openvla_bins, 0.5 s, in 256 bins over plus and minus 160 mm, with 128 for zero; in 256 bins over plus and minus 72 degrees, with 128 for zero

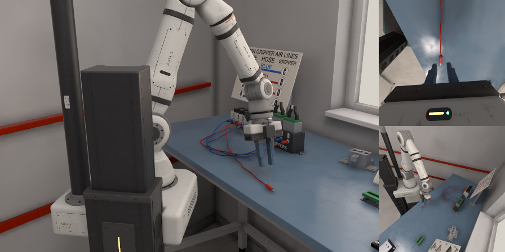R 239 111 1240, 12 99 5, 92 -13 37, 24. Base. Camera 539, -2 -96 -28

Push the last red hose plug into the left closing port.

129 146 121 128 134 129 56 128 128 128
